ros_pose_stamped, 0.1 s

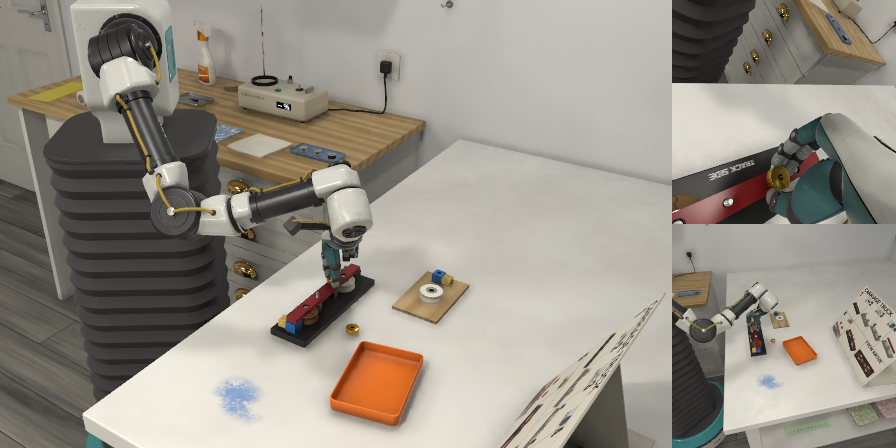R 413 -341 63, 0 0 -100, -10 100 0, 21, tips 14 28 124, 23 64 126, 6 63 126, -10 43 56, -22 42 51. Base. Camera 364 -1542 825, 4 88 -47, 100 -4 1
pose: {position: {x: 0.4132, y: -0.3407, z: 0.0633}, orientation: {x: -0.050, y: 0.999, z: 0.002, w: 0.000}}
gripper: {position: 0.0209}
thumb: {thumb_x: 0.0139, thumb_y: 0.0279, thumb_z: 0.1240}
index: {index_x: 0.0233, index_y: 0.0641, index_z: 0.1257}
middle: {middle_x: 0.0058, middle_y: 0.0634, middle_z: 0.1259}
ring: {ring_x: -0.0104, ring_y: 0.0429, ring_z: 0.0558}
little: {little_x: -0.0217, little_y: 0.0416, little_z: 0.0510}
base: {forward: 0.0000, left: 0.0000, turn_left: 0.000}

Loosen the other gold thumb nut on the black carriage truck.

pose: {position: {x: 0.4131, y: -0.3418, z: 0.0632}, orientation: {x: -0.048, y: 0.999, z: 0.001, w: -0.002}}
gripper: {position: 0.0369}
thumb: {thumb_x: 0.0139, thumb_y: 0.0179, thumb_z: 0.1240}
index: {index_x: 0.0233, index_y: 0.0741, index_z: 0.1257}
middle: {middle_x: 0.0058, middle_y: 0.0744, middle_z: 0.1259}
ring: {ring_x: -0.0104, ring_y: 0.0419, ring_z: 0.0578}
little: {little_x: -0.0217, little_y: 0.0406, little_z: 0.0530}
base: {forward: 0.0002, left: -0.0001, turn_left: 0.000}
